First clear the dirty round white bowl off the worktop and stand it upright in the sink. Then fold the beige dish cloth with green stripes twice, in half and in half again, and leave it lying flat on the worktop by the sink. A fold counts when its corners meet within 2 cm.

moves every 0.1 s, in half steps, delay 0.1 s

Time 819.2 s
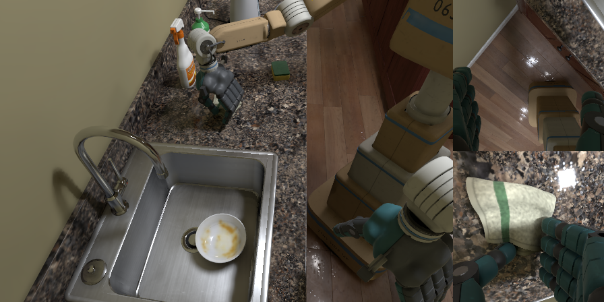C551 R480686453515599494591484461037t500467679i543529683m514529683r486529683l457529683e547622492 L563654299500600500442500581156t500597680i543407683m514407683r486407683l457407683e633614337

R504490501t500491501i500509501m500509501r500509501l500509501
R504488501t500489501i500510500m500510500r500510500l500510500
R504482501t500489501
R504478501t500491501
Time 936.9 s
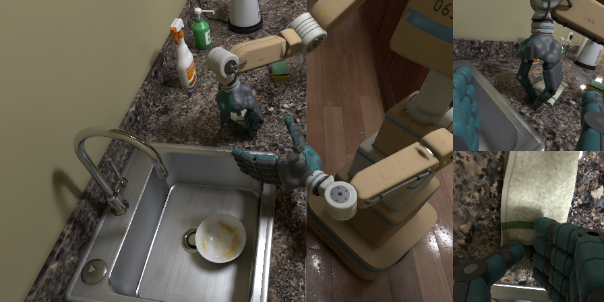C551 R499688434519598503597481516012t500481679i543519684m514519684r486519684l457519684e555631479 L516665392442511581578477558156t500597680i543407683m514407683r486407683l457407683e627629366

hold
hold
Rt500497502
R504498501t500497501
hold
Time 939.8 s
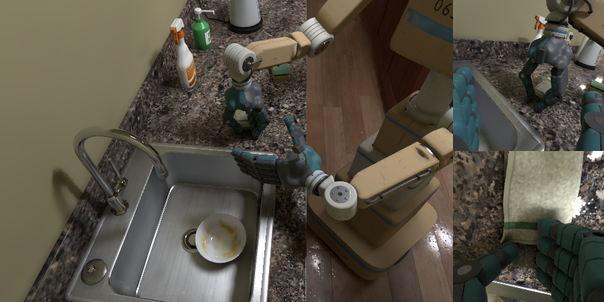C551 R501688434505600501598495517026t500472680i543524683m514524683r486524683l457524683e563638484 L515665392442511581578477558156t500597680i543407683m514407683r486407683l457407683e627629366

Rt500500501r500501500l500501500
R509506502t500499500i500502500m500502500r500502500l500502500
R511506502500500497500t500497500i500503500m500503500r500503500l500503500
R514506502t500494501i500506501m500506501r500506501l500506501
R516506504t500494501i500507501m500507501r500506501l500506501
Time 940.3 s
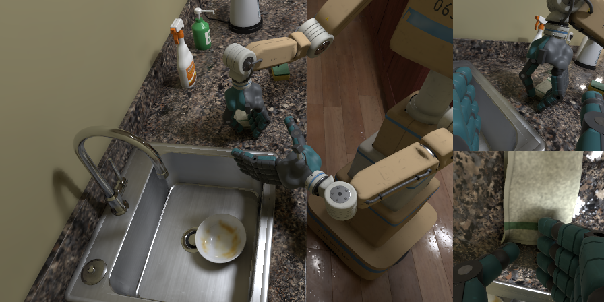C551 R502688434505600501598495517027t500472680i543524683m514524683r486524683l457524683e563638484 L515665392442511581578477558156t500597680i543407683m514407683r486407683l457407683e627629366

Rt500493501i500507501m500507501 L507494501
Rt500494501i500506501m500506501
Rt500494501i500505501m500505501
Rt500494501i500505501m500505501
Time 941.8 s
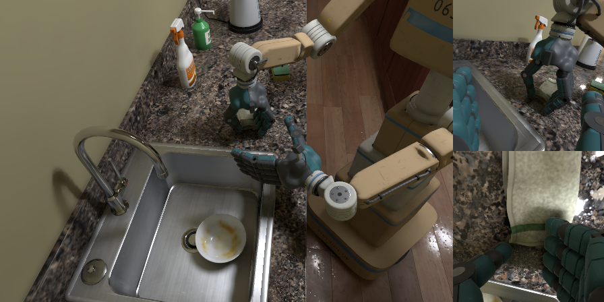C551 R504688435501600500599499517047t500462680i543535683m514535683r486535683l457535683e566641485 L515665392443511581578477558156t500597680i543407683m514407683r486407683l457407683e627628366

R507492501498500511500
R504490501499500507500
R503488500
R501486501
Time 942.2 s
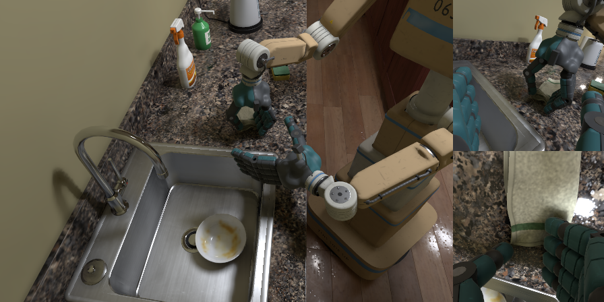C551 R504687435494600499598506517045t500463680i543534684m514534684r486534684l457534684e569643487 L515665392443511581578477558156t500597680i543407683m514407683r486407683l457407683e627629366

R501484501500500497500
R499482504500500494500
R496484507501500493500
R493486507i500500499
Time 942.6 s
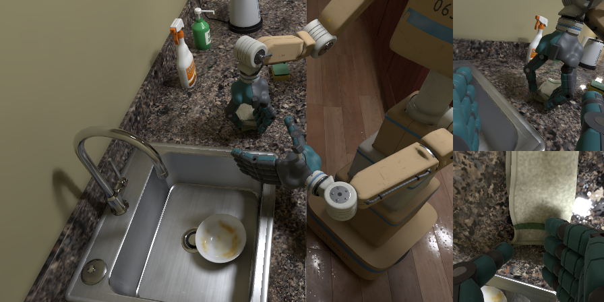C551 R504684436497600499599503517045t500463680i543534684m514534684r486534684l457534684e567642488 L515665392442511581578477558156t500597680i543407683m514407683r486407683l457407683e627629366

R492486509501500496500
R495486509501500493500t500499501i500499500m500499500
R496488507501500493500t500500501
R499492504
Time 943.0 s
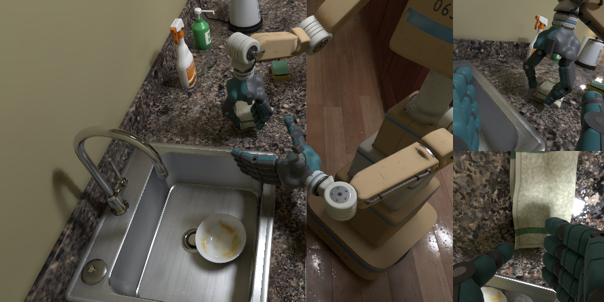C551 R502682438502600500599498517045t500463680i543534684m514534684r486534684l457534684e563638488 L515665392442511581578477558156t500597680i543407683m514407683r486407683l457407683e627629366

Rt500501500r500499500l500499500
R503496500
hold
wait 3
R503498508500500497500t500504500i500497500m500497500r500497500l500497500
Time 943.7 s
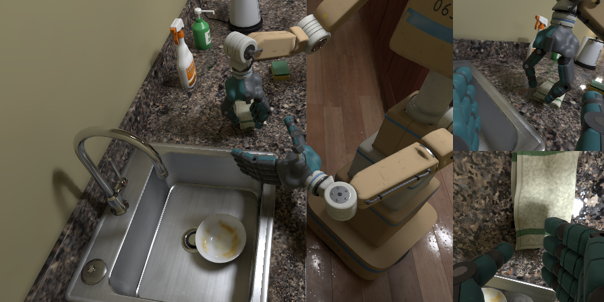C551 R501682438503600500599497517044t500463680i543533684m514533684r486533684l457533684e562638489 L515665392442511581578477558156t500597680i543407683m514407683r486407683l457407683e627629366

R502498518503500494500t500501500i500499500m500499500r500499500l500499500
R502498524501500493500t500502500i500498500m500498500r500498500l500498500
R504496522501500493500t500505500i500495500m500495500r500495500l500495500
R507498525501500493500
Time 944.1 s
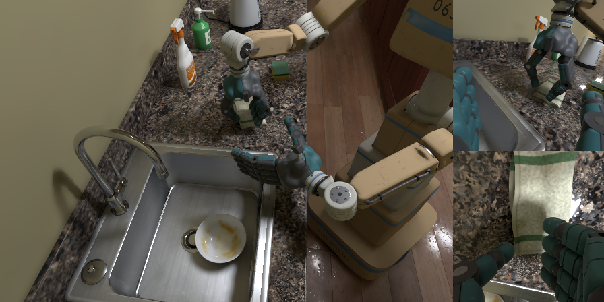C551 R501682442508600501598492517039t500466680i543531684m514531684r486531684l457531684e560636491 L515665392442511581578477558156t500597680i543407683m514407683r486407683l457407683e627629366

R507500525501500493500t500507500i500493500m500493500r500493500l500493500
R505500527501500493500t500510500
R504500522501500493500t500505500i500495500m500495500r500495500l500495500
R502504513501500496500t500505500i500495500m500495500r500495500l500495500
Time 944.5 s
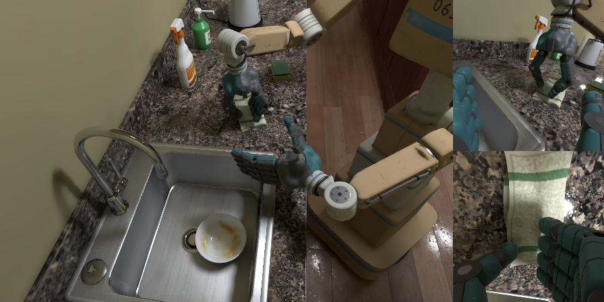C551 R502683448513599502598487517025t500473680i543524683m514524683r486524683l457524683e559635495 L515665392442511581578477558156t500597680i543407683m514407683r486407683l457407683e627629366

R503506503t500505500i500495500m500495500r500495500l500495500
R503504497501500499500t500501500i500500499m500500499r500500499l500500499
R501500499t500501500i500501500m500501500r500501500l500501500
Ri500500501m500500501r500500501l500500501
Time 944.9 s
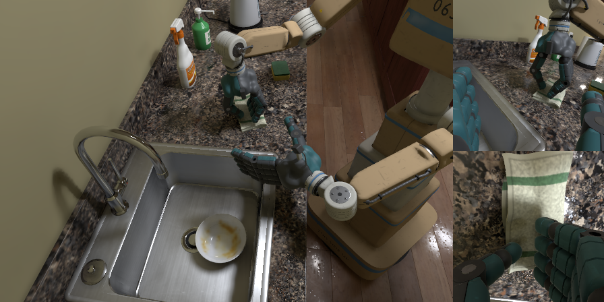C551 R502685448515599502597485517019t500476680i543521683m514521683r486521683l457521683e559635494 L515665392442511581578477558156t500597680i543407683m514407683r486407683l457407683e627629366

Rt500501499i500499500m500499500r500499500l500499500
Rt500501500
hold
R503498500
R506500500
R506500500
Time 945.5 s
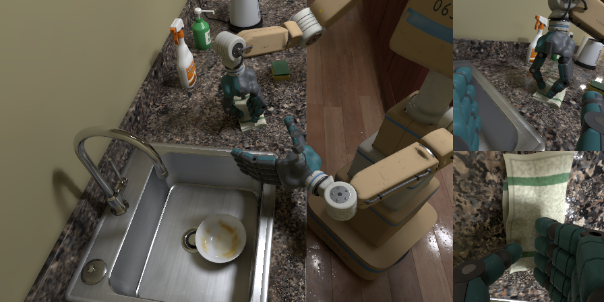C551 R502685448515599502597485517017t500477680i543520683m514520683r486520683l457520683e559634494 L515665392442511581578477558156t500597680i543407683m514407683r486407683l457407683e627629366

R504502501499500501500
R504502501500500503500
R504502501500500503500
R503502500
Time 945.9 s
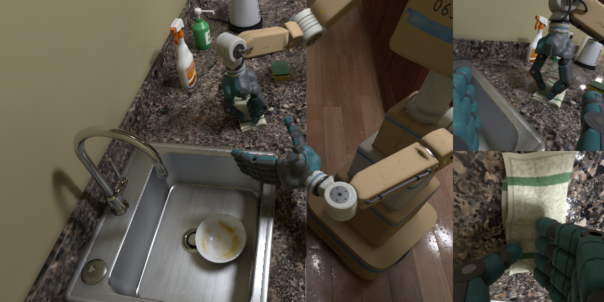C551 R502686448514599502598486517017t500477680i543520683m514520683r486520683l457520683e560635495 L515665392442511581578477558156t500597680i543407683m514407683r486407683l457407683e627629366

R504504501
R504504501
R503504500
R503506500
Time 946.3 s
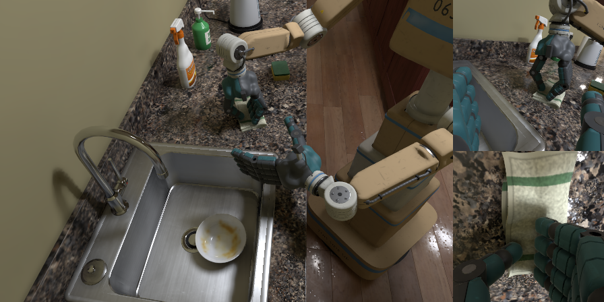C551 R502687448513599502598487517017t500477680i543520683m514520683r486520683l457520683e560636495 L515665392442511581578477558156t500597680i543407683m514407683r486407683l457407683e627629366

R504508501
R503496500500500500500
hold
hold
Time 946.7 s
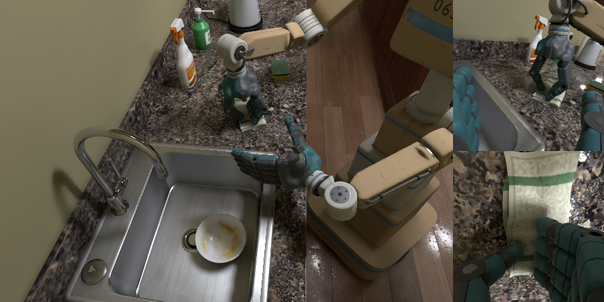C551 R502687448513599502598487517015t500479680i543520683m514520683r486520683l457520683e560636495 L515665392442511581578477558156t500597680i543407683m514407683r486407683l457407683e627629366

R506498500
hold
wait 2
R506500500499500501500 L507494501
R507502501499500504500
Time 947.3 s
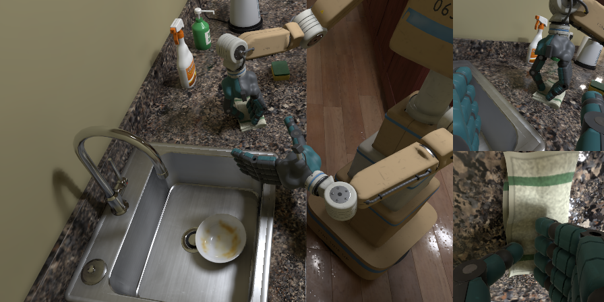C551 R502687448513599502598487517016t500478680i543520683m514520683r486520683l457520683e560636495 L515665392443511581578477558156t500597680i543407683m514407683r486407683l457407683e627629366

R510502501499500507500
R514504502500500508500t500496500i500502500m500502500r500502500l500502500
R514504502499500507500t500494500i500504500m500504500r500504500l500504500
R513502504499500504500t500495501
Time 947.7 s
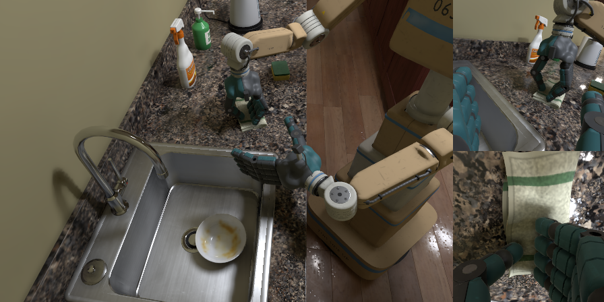C551 R503687448507600501598493517017t500478680i543520683m514520683r486520683l457520683e563638497 L515665392443511581578477558156t500597680i543407683m514407683r486407683l457407683e627629366

R513502504t500491501i500506501m500507501r500507501l500507501
R511502502500500500500t500493501
R511500502500500500500t500488501i500509501m500510501r500510501l500510501
R511502502t500491501i500506500m500506500r500506500l500506500
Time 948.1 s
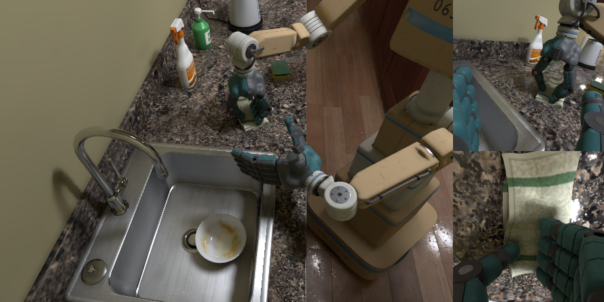C551 R504687449504600501598496517028t500472680i543526683m514526683r486526683l457526683e566640499 L515665392443511581578477558156t500597680i543407683m514407683r486407683l457407683e627628365

R511502502500500500500t500486501i500510500m500511500r500511500l500511500
R511502502t500489501i500506500m500507500r500506500l500507500
R511502502500500500500t500485500i500510500m500511500r500511500l500511500
R510500501t500487500m500507500r500507500l500507500
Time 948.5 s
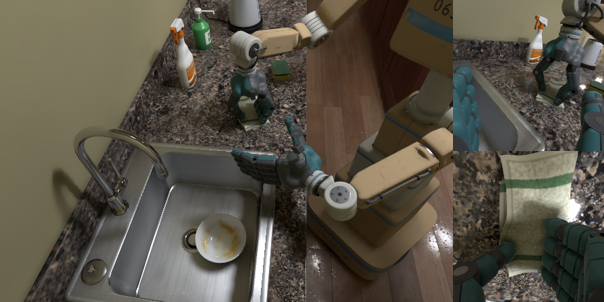C551 R506687449504600500598496517043t500465680i543534683m514534683r486534683l457534683e567640500 L516665392443511581578477558156t500597680i543407683m514407683r486407683l457407683e627628365

R510502501500500503500t500484500i500509500m500510500r500510500l500510500
R509502502500500506500t500486500i500507500
R507502501497500506500t500488500
R506504503499500504500t500499500i500501500m500501500r500501500l500501500
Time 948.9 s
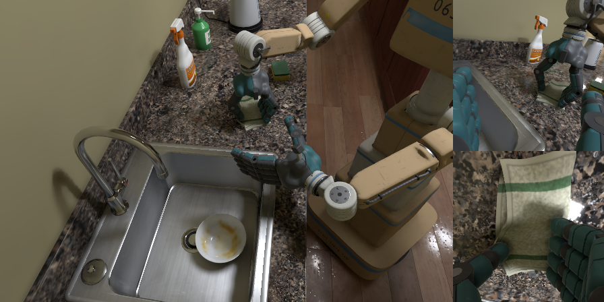C551 R507688449500600500598499518064t500453680i543543683m514543683r486543683l457543683e569642501 L515665392443511581578477558156t500597680i543407683m514407683r486407683l457407683e627628365

Rt500505500i500498500m500498500r500498500l500498500
Rt500507500i500497500m500497500r500497500l500497500
R504502501
hold
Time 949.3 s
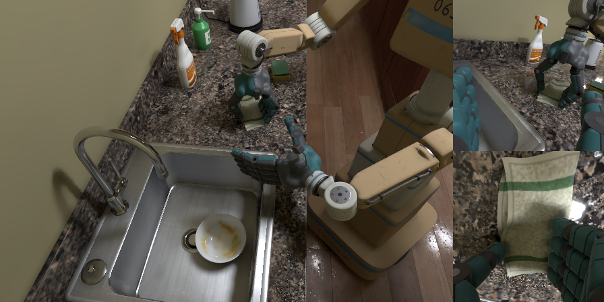C551 R508688449500600500598500518063t500454680i543543683m514543683r486543683l457543683e570642501 L516665391442511581578477558156t500597680i543407683m514407683r486407683l457407683e627628365

hold
Rt500502500
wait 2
R501496501t500500501
R501492501t500499500i500500501m500500501r500500501l500500501
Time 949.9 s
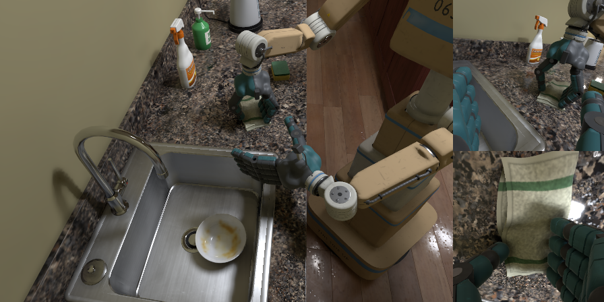C551 R508688450500600500598500517059t500457680i543542683m514542683r486542683l457542683e570642501 L515665392443511581578477558156t500597680i543407683m514407683r486407683l457407683e627628365

R503484500t500498500i500501500m500501500r500501500l500501500
R503478503499498501500t500498500
R503474511500486500500
R504474522500472500500
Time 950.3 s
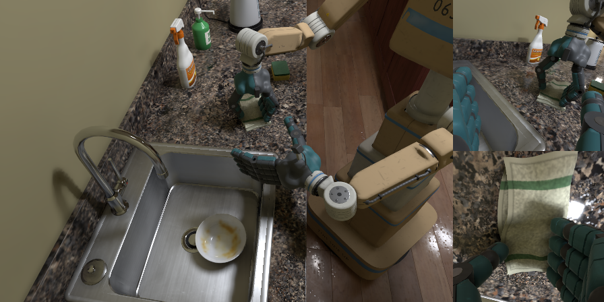C551 R508686450500600500598500518061t500456680i543542683m514542683r486542683l457542683e569641502 L515665392443511581578477558156t500597680i543407683m514407683r486407683l457407683e627628365

R504476525501466499500
R501478525501466499500
R499478521501466499500
R499480518500466497500
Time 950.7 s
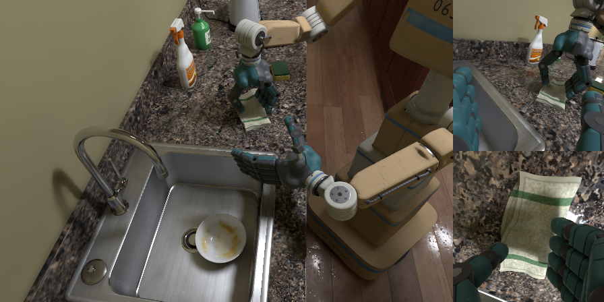C551 R507681456500600500590499543062t500455680i543543683m514543683r486543683l457543683e566638509 L515665392443511581578477558156t500597680i543407683m514407683r486407683l457407683e627629365

R501484514501466499500
R500490508501466499500
R500494506500466500500
R500494503500466500500
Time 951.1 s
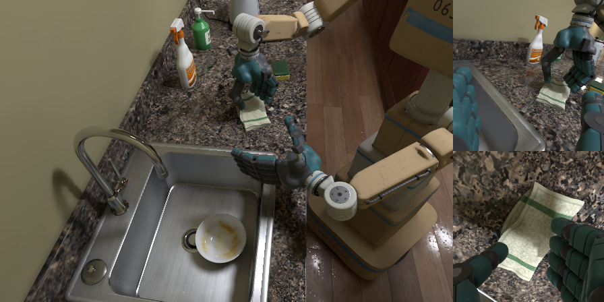C551 R507678458502600501576498565062t500455680i543543683m514543683r486543683l457543683e565636511 L515665392443511581578477558156t500597680i543407683m514407683r486407683l457407683e627629365

R501496501500468500500
R501496501500468500500
R501496501500466500500
R501496501500466500500
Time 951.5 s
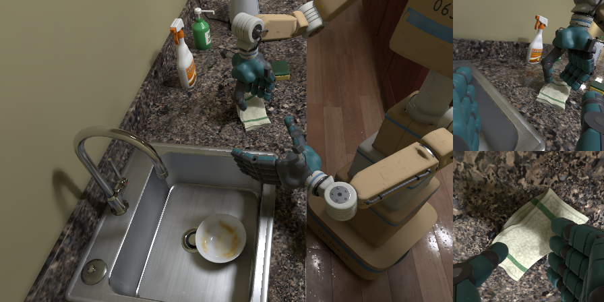C551 R506678459502600501557498582062t500455680i543543683m514543683r486543683l457543683e565636511 L515665392442511581578477558156t500597680i543407683m514407683r486407683l457407683e627629365

R500496503500466500500
R500496503501466501500
R501496501500466500500
R503498500500466500500
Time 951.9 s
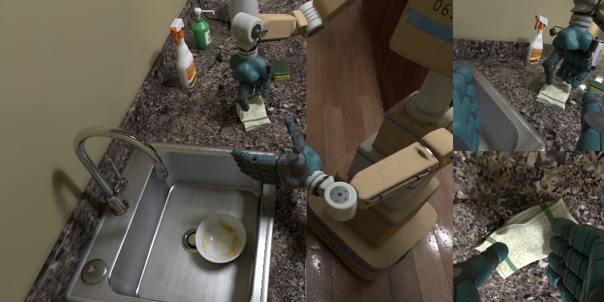C551 R506678459501600502533498594062t500455680i543543683m514543683r486543683l457543683e565636511 L515665392442511581578477558156t500597680i543407683m514407683r486407683l457407683e627629365

R501496501499466501500
R501496501499468501500
R501496501500468500500
R501496501500466500500
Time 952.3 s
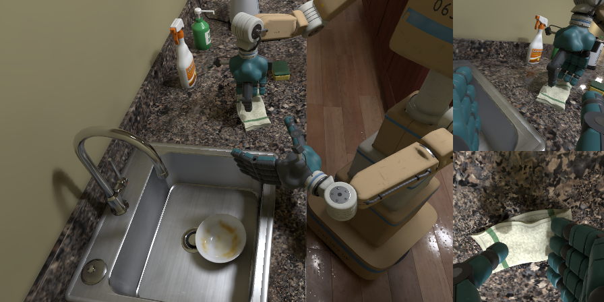C551 R505678459500600502511498599062t500455680i543543683m514543683r486543683l457543683e565636511 L515665392442511581578477558156t500597680i543407683m514407683r486407683l457407683e627629365

R503496500500466500500
R504496501501468501500
R503496500501482501500
R503496500500494500500
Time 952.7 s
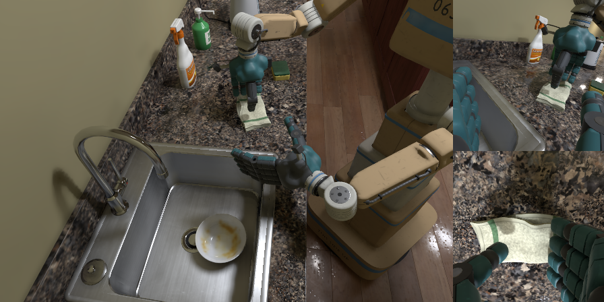C551 R505678460500600502485498599062t500455680i543543683m514543683r486543683l457543683e565636511 L515665392443511581578477558156t500597680i543407683m514407683r486407683l457407683e627629365

hold
hold
hold
R501500499
R498506496
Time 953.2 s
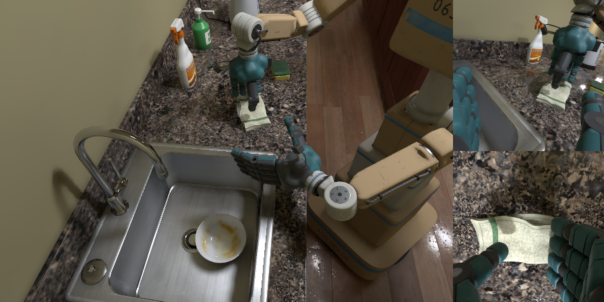C551 R505678460500600502482498598062t500455680i543543683m514543683r486543683l457543683e565636511 L515665392443511581578477558156t500597680i543407683m514407683r486407683l457407683e627629365

R497508494500502500500
R497506494
R498504496500502503500
R500504494
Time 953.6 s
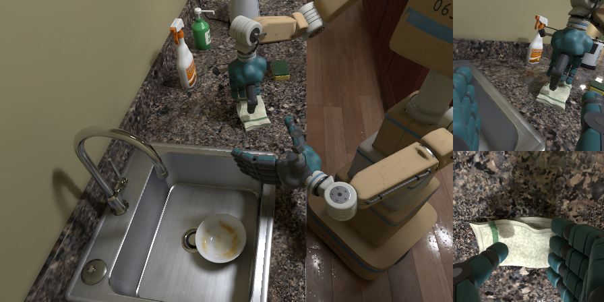C551 R504681459500600502483498599062t500455680i543543683m514543683r486543683l457543683e565637509 L515665392442511581578477558156t500597680i543407683m514407683r486407683l457407683e627629365

R501506496
R500506494
R498506496500502500500
R500506497
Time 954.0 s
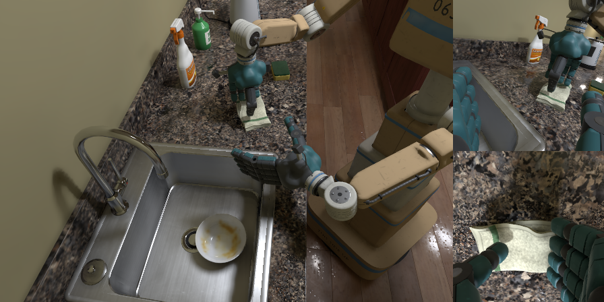C551 R504683458500600502484498599062t500455680i543543683m514543683r486543683l457543683e566638508 L515665392442511581578477558156t500597680i543407683m514407683r486407683l457407683e627629365

R501506499
R503504500
R503506500
R503506500
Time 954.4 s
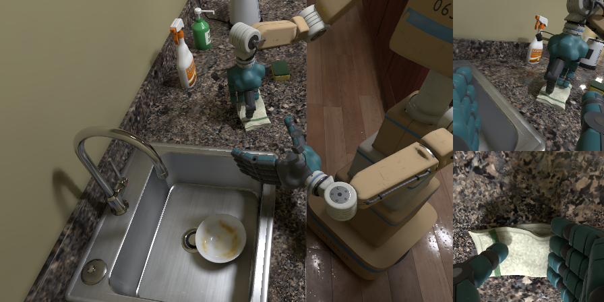C551 R503685457500600502485498599062t500455680i543543683m514543683r486543683l457543683e566638507 L515665392442511581578477558156t500597680i543407683m514407683r486407683l457407683e627629365

R504504501
R506502500
R504502498
R504500498
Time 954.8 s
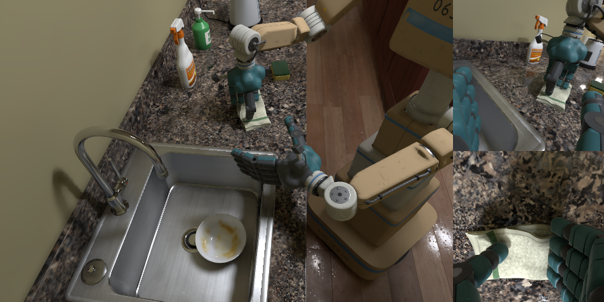C551 R503687457500600502485498599062t500455680i543543683m514543683r486543683l457543683e567639507 L515665392442511581578477558156t500597680i543407683m514407683r486407683l457407683e627629365

R503500500
R503502500
R503504500t500499500
hold
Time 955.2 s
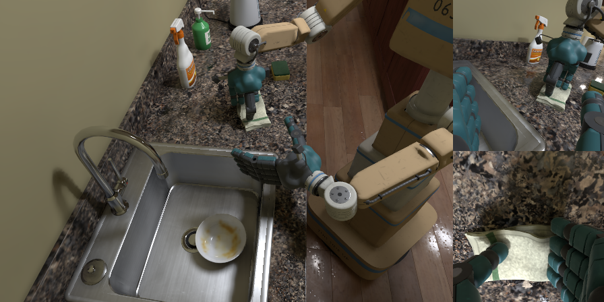C551 R503688457500600502485498599062t500455680i543543683m514543683r486543683l457543683e567639506 L515665392443511581578477558156t500597680i543407683m514407683r486407683l457407683e627629365

R503496500
Rm500499500r500499500l500499500
hold
Rt500498500
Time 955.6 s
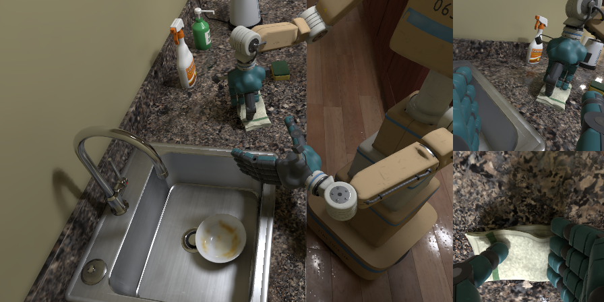C551 R503688457500600502485498599062t500455680i543543683m514543683r486543683l457543683e567639506 L515665392443511581578477558156t500597680i543407683m514407683r486407683l457407683e627628365

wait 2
Rt500501500i500498500m500497500r500497500l500497500
R503498500t500504500i500499500m500499500r500499500l500499500
R503500500t500508499i500497500m500497500r500497500l500497500
Rt500512498i500496499m500496499r500496499l500496499
